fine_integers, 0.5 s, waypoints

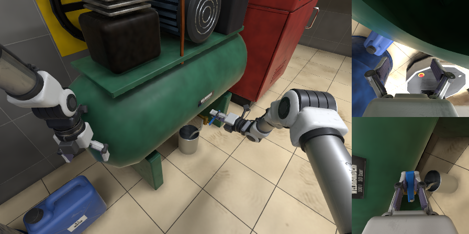R 772 -217 319, 77 60 -23, 10 -47 -87, 15. L 447 248 454, 0 0 -100, 0 -100 0, 96. Camera 136 -4 921, 72 -3 -70, -4 -100 0
77175,-21738,31877,-18662,4324,-9470,1513,44668,24813,45436,-31397,-2,36,9600

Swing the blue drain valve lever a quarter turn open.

76437,-20736,34068,-19459,1234,-13089,0,44665,24807,45438,-31406,-4,15,9600
